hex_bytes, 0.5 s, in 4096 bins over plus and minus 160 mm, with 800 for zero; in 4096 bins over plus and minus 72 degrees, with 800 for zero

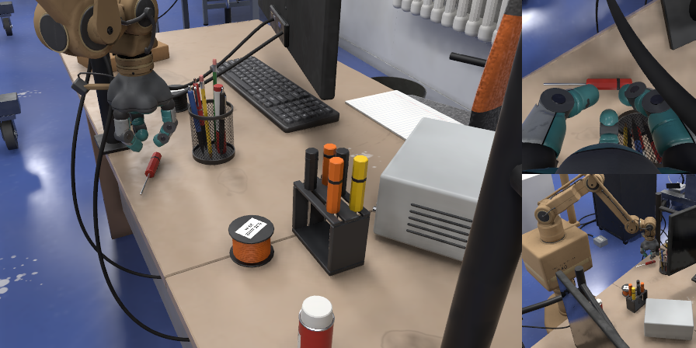R -208 401 798, 0 100 0, 53 0 85, 26, tips 0 -23 120, 20 12 120, -20 12 119. Camera 468, -1 52 86, 100 1 0

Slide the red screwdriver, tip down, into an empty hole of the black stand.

7FC8009E8800800800AB48007A38008668377FD7B1828800
